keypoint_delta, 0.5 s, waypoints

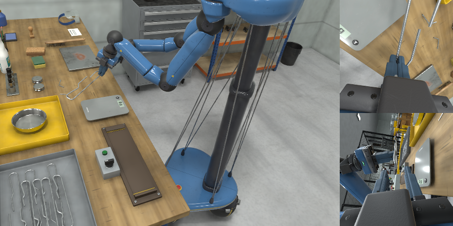R -224 822 1465, -34 0 -94, -32 94 12, 33. L -265 816 1319, -33 94 12, -88 -35 32, 4. Camera 1879, 7 62 78, 99 -11 0

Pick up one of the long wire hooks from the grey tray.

R495501484499502501501493500 L500500501504501497496498500
